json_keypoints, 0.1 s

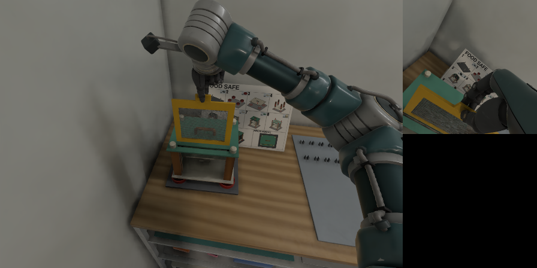R 582 -40 430, 4 0 -100, 98 -18 4, 0, tips 15 39 124, 24 54 125, 7 54 125, -10 43 56, -22 42 51. Base. Head -4 44. Camera 137 -8 720, 71 -5 -70, -6 -100 0
{"arm": {"points": [576.4, -39.6, 549.8, 571.6, -38.2, 429.5, 591.7, -41.9, 430.4], "thumb": [15.0, 38.8, 124.2], "index": [23.5, 54.4, 125.1], "middle": [7.1, 54.3, 125.0], "ring": [-10.0, 43.4, 55.8], "little": [-21.8, 41.6, 51.1]}, "base": [0.0, 0.0, 0.000], "head": [-0.065, 0.771]}

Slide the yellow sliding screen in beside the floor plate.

{"arm": {"points": [575.5, -40.0, 542.5, 570.9, -38.6, 422.2, 590.6, -42.2, 423.0], "thumb": [16.3, 55.0, 118.1], "index": [21.2, 45.6, 121.4], "middle": [5.9, 45.6, 120.4], "ring": [-10.2, 43.7, 55.5], "little": [-21.2, 41.1, 51.4]}, "base": [-0.1, 0.2, 0.000]}
